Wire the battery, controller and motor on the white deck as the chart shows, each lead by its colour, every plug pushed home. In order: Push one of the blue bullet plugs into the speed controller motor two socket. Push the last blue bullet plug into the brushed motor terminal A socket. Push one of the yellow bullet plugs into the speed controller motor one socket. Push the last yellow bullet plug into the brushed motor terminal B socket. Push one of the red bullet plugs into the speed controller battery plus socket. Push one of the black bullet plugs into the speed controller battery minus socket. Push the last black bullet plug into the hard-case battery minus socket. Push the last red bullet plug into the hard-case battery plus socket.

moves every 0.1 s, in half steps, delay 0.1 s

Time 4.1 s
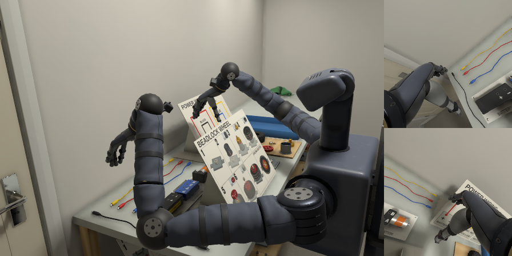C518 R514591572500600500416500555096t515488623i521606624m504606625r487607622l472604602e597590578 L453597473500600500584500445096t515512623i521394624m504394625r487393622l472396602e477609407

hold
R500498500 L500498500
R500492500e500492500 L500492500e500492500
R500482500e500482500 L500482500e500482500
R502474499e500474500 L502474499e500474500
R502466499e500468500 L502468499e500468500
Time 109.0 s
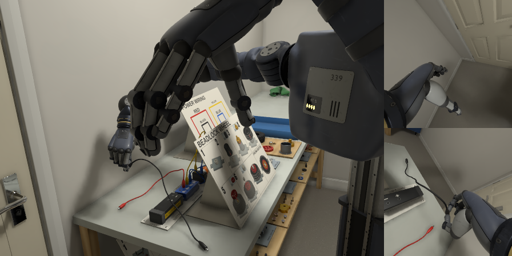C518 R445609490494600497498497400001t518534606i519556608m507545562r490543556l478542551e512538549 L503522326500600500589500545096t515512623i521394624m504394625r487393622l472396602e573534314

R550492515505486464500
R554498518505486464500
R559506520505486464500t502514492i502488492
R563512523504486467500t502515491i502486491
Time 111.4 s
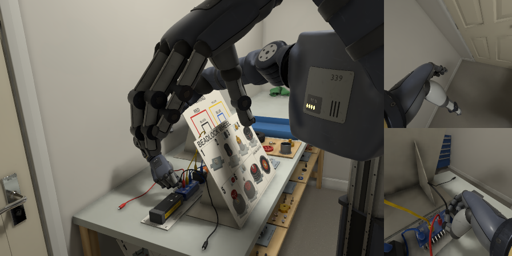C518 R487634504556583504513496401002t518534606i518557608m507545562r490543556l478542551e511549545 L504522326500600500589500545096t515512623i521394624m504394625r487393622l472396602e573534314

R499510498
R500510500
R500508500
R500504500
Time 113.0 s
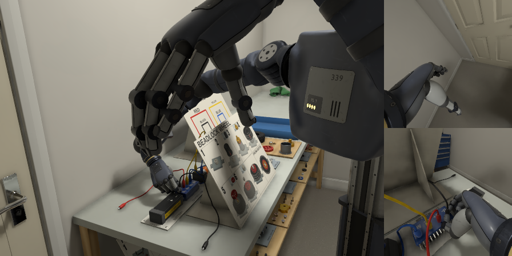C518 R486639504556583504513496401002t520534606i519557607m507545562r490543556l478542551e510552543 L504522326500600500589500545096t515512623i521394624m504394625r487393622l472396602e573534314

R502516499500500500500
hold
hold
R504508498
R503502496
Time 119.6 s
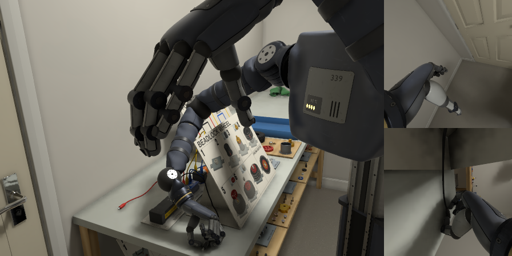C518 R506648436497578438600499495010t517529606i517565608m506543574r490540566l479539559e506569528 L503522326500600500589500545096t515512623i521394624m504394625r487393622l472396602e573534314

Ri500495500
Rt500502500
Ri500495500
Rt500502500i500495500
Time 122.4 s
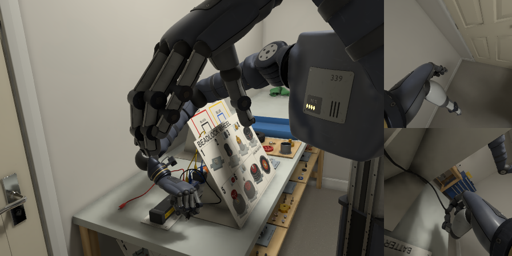C518 R494633454518593467581467451002t518534606i518557607m506545563r490543556l478542551e504559533 L503522326500600500589500545096t515512623i521394624m504394625r487393622l472396602e573534314

R481486534522522476500
R481488534522522476500
R481490534520522477500
R482490536520522477500
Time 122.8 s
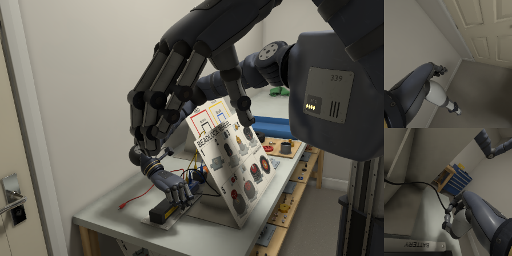C518 R490630462532592478562462432002t518534606i518557607m506545563r490543556l478542551e504556535 L503522326500600500589500545096t515512623i521394624m504394625r487393622l472396602e573534314

R483490538522522476500
R483492538522522476500
R485494537520522477500
R485494537520522477500
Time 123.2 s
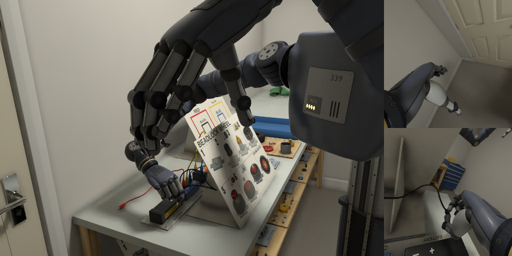C518 R488628470544588485545463419002t518534606i518557607m506545563r490543556l478542551e505555536 L503522326500600500589500545096t515512623i521394624m504394625r487393622l472396602e573534314

R485496537520522477500
R485496537522522476500
R485498537522522476500
R487500538520522477500
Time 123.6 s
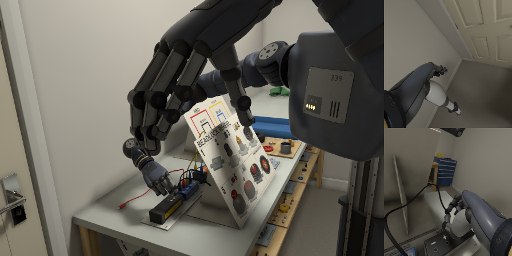C518 R484627479559580490522472407002t518534606i518557607m506545563r490543556l478542551e505554537 L503522326500600500589500545096t515512623i521394624m504394625r487393622l472396602e573534314

R487502538520524477500
R489504537520524477500
R489506537520524477500
R492510533520522477500
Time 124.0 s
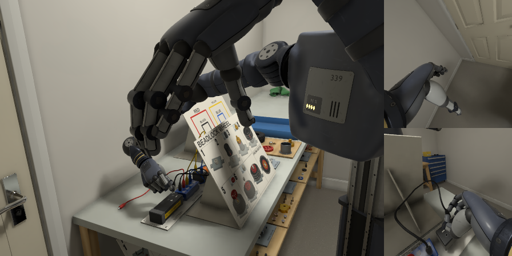C518 R482627486569572489503482402002t518534606i518557607m506545563r490543556l478542551e505554537 L503522326500600500589500545096t515512623i521394624m504394625r487393622l472396602e573534314

R493514530520522477500
R495518521513518482500
R496518511508512489500
R499516503504504496500
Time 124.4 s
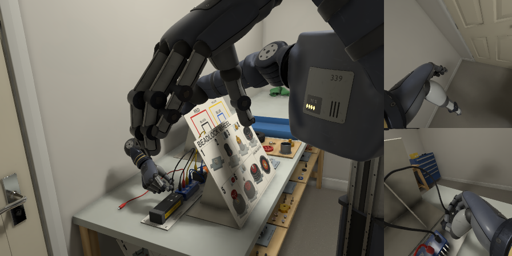C518 R481630491577562486486495401002t518534606i518557607m506545563r490543556l478542551e505557536 L503522326500600500589500545096t515512623i521394624m504394625r487393622l472396602e573534314

R500512500
R500508500
hold
hold
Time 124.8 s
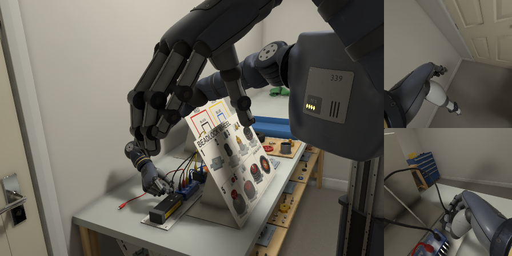C518 R481632491578561486486496401002t518534606i518557607m506545563r490543556l478542551e505558535 L503522326500600500589500545096t515512623i521394624m504394625r487393622l472396602e573534314

hold
hold
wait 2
R502498504501500502500
R502498508503500505500
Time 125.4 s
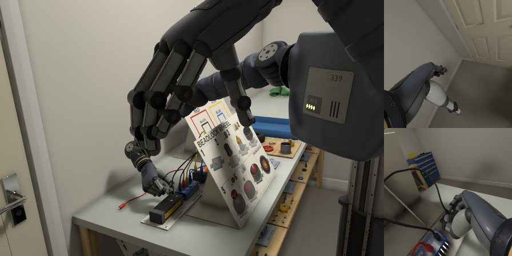C518 R481632492577562487486496401002t518534606i518557607m506545563r490543556l478542551e505558535 L503522326500600500589500545096t515512623i521394624m504394625r487393622l472396602e573534314

R501502506
R501506502
R502510499
R501510497
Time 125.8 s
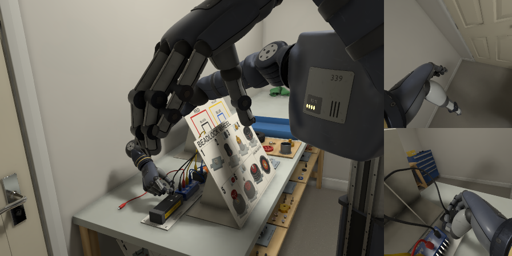C518 R481633493576564487486497401002t518534606i518557607m506545563r490543556l478542551e505557536 L504522326500600500589500545096t515512623i521394624m504394625r487393622l472396602e573534314

R499510498
R500510500
Rt499509495i501492496
Rt500511494i502491495
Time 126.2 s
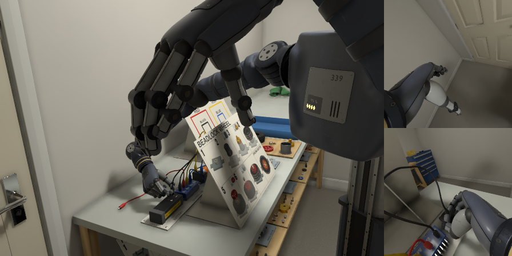C518 R481634492576564487486497401002t519534606i519557607m506545563r490543556l478542551e505559534 L504522326500600500589500545096t515512623i521394624m504394625r487393622l472396602e573534314

Rt499513493i502489494
Rt500514492i503488493
Rt500518489i503484490
R501508502t501520488i504483489
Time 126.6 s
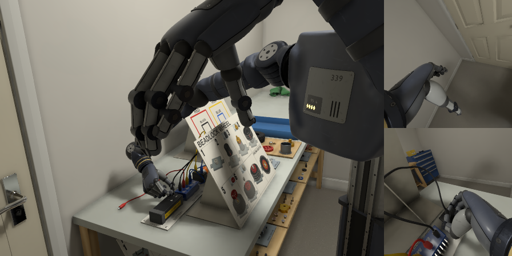C518 R481634492576564487486497401002t519534606i518557607m506545563r490543556l478542551e505559534 L504522326500600500589500545096t515512623i521394624m504394625r487393622l472396602e573534314

R499512503i504482489
R500514500t501521487
R503518501500500500500
R503518501
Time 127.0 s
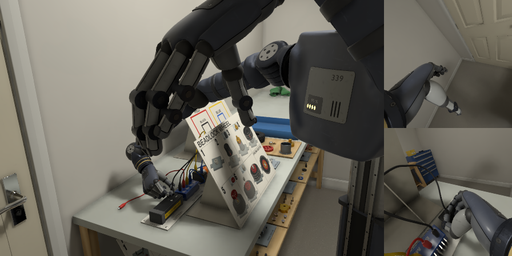C518 R481635492576564487486496401001t520535606i518557608m506545563r490543556l478542551e505559534 L504522326500600500589500545096t515512623i521394624m504394625r487393622l472396602e573534314

R502518499
hold
Rt500520488i504481487
hold
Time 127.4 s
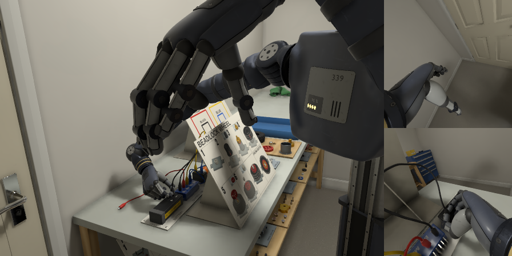C518 R481636493576564486486496401001t521535606i519557608m506545563r490543556l478542551e505560533 L504522326500600500589500545096t515512623i521394624m504394625r487393622l472396602e573534314

hold
R504506500
R504498500
R504494500
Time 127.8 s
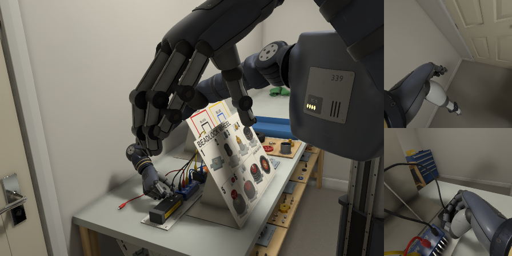C518 R481636493576564487486496401001t521535606i519557608m506545563r490543556l478542551e505560533 L504522326500600500589500545096t515512623i521394624m504394625r487393622l472396602e573534314

R504490498
R504490498
hold
hold
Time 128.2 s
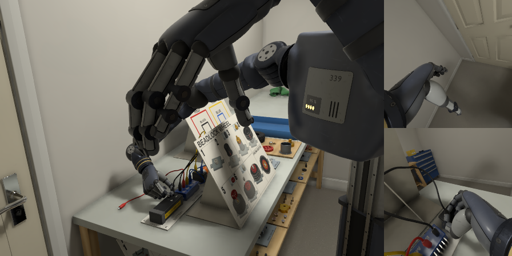C518 R481636493576564487486497401001t518535606i519557608m506545563r490543556l478542551e505559534 L503522326500600500589500545096t515512623i521394624m504394625r487393622l472396602e572534314

hold
hold
hold
hold
R502502499t502516491i503485490
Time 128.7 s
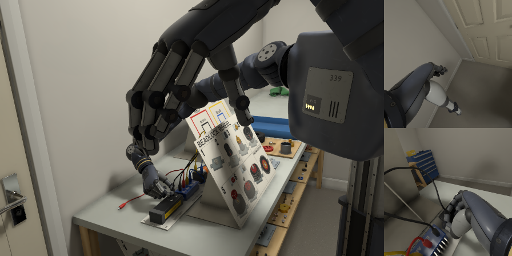C518 R481635493576563487486496401001t518535606i519557609m506545563r490543556l478542551e505559534 L503522326500600500589500545096t515512623i521394624m504394625r487393622l472396602e572534314

R502506499t501506497i501494497
R497498499t500499500i500501500
R493490499499500503500t500498500i500502500
R485480501498498505500t500496501i500504500
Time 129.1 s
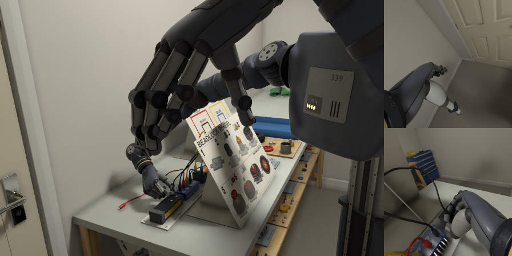C518 R481635492576564487486496401002t518534607i519557609m506545563r490543556l478542551e505559534 L504522326500600500589500545096t515512623i521394624m504394625r487393622l472396602e573534314

R479472502497496508500t500495500i500505500
R472468498495492518500t499495500i499508500m500499505r500499502l500498504
R468470494492490529500i499506499m500498507r500498506l500499503
R467476492490488534500m500499509r500499505l501498506
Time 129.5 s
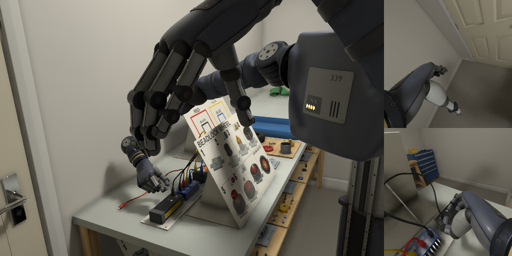C518 R474629492567573488492491401011t518528607i518565608m506543567r490542558l478540553e504555536 L503522326500600500589500545096t515512623i521394624m504394625r487393622l472396602e573534314

R470484493490486534500m500500506r500499503l501499504
R471488492490486534500m500501504r500500502l500500503
R473492491488488535500r500500502l500500502
R474494493488488535500r500500502l500500502
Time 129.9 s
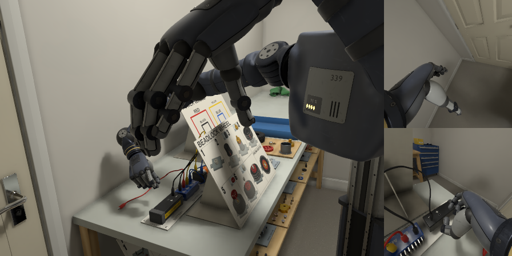C518 R467627490548587487505482402012t517528607i518567608m506544573r490541562l478540557e505552538 L503522326500600500589500545096t515512623i521394624m504394625r487393622l472396602e573534314

R476496496488488535500m500500501r500500502
R476498496488488535500r500500502
R477502498491488536500r500500502l501500501
R479504497491488536500
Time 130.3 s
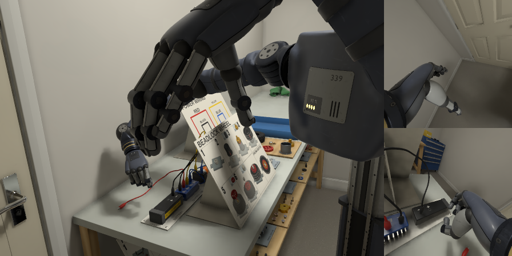C518 R462626489528594484518478404012t517528607i518567608m506544574r490541565l478539559e506551539 L503522326500600500589500545096t515512623i521394624m504394625r487393622l472396602e573534314

R477502498488490535500r500499501
R477504498488490535500
R476506501488490535500e506492508
R477506503488488535500
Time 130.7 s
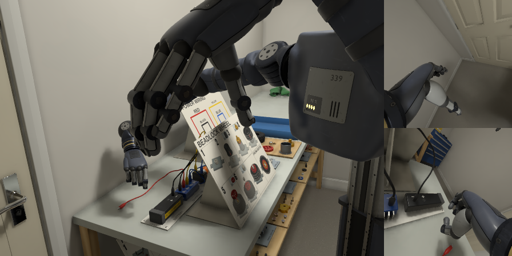C518 R455628489502597476533477408012t517528607i518567608m506544574r490540566l479539560e508549542 L503522326500600500589500545096t515512623i521394624m504394625r487393622l472396602e573534314

R473506504489490537500
R474510506489490537500
R474510506489490537500
R474512506488490535500
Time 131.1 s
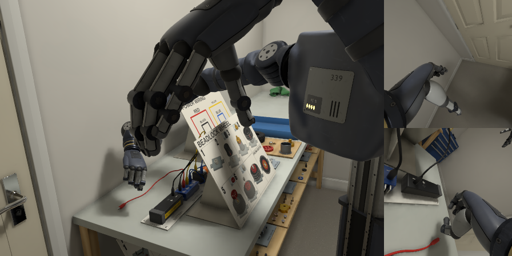C518 R449629489478592468546481413012t517528607i518567608m506544574r490540566l479539560e509550543 L503522326500600500589500545096t515512623i521394624m504394625r487393622l472396602e573534314

R472512507488490535500
R471514510489492537500
R470518512491492536500
R470520512491492536500
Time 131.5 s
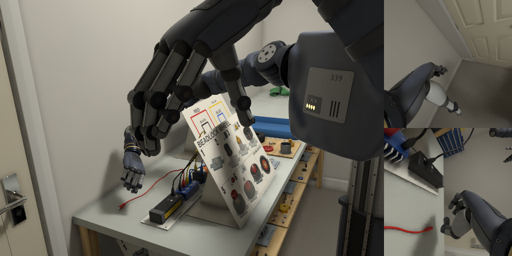C518 R441632491458581459556487418012t517528607i518567608m506544574r490540566l479539560e510554542 L503522326500600500589500545096t515512623i521394624m504394625r487393622l472396602e573534314

R470522512491492536500
R474526511491492536500
R476528510493494530500
R481526507495496521500
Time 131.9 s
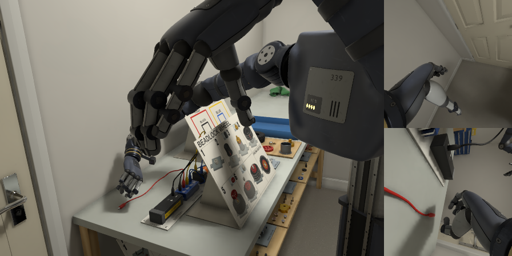C518 R436636493443567452562496422012t517528607i518567608m506544574r490540566l479539560e510559540 L503522326500600500589500545096t515512623i521394624m504394625r487393622l472396602e573534314

R488522504497498513500
R496514502
hold
hold
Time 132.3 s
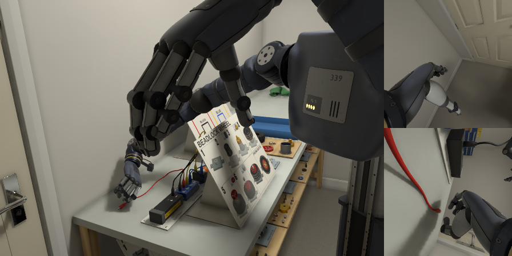C518 R433640494439561450563499423012t517528607i518567608m506544574r490540566l479539560e510564536 L503522326500600500589500545096t515512623i521394624m504394625r487393622l472396602e573534314

hold
hold
R498502501500498500500
R497508499498496501500
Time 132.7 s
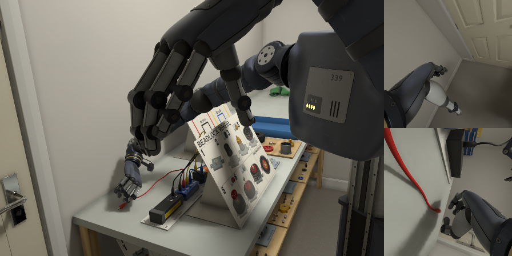C518 R433640494439561450563499423012t517528607i518567608m506544574r490540566l479539560e510564536 L503522326500600500589500545096t515512623i521394624m504394625r487393622l472396602e573534314

R496516497
R498520496498498501500
R499520498
R500522500500498500500
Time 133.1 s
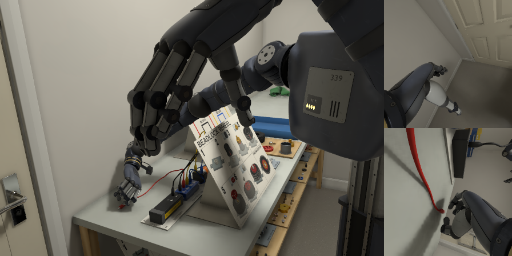C518 R433643493440560448565499424012t517528607i518567608m506544574r490540566l479539560e508567531 L503522326500600500589500545096t515512623i521394624m504394625r487393622l472396602e573534314

R500520500
R500516500
R500510500
hold
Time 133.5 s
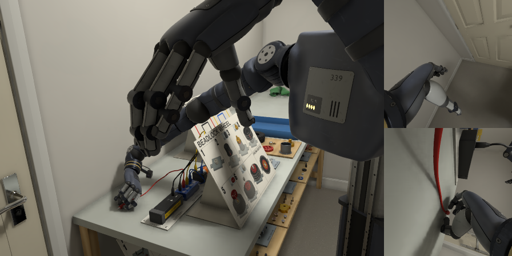C518 R433647493440560447566499425012t517528607i518567608m506544574r490540566l479539560e506571525 L503522326500600500589500545096t515512623i521394624m504394625r487393622l472396602e573534314

hold
Rt501504500i500496500
Rt500505500i500495500
hold
Rt501503500i501495500
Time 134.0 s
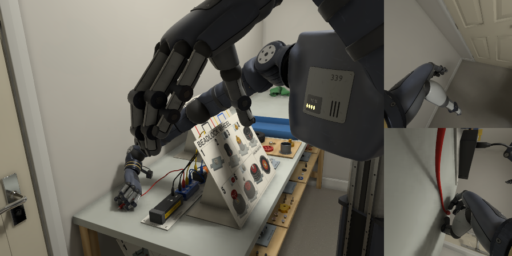C518 R433647493440560447566499424009t517530606i518564608m506544574r490540566l479539560e506571525 L503522326500600500589500545096t515512623i521394624m504394625r487393622l472396602e573534314

Ri501495500
R500500500t501501500i501495500
Rt500502500i500495500
Rt500499500i500499500
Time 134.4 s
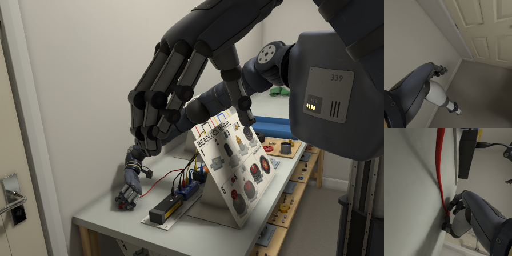C518 R433647493440560447566499425003t517533606i519559608m506544574r490540566l479539560e506571525 L504522326500600500589500545096t515512623i521394624m504394625r487393622l472396602e573534314

Rt501503498i501496498m500500499r500500499l500500499
Rt501506496i501493495m500500497r500500497l500500497
Rt501509495i502491494
Rm500500497r500500497
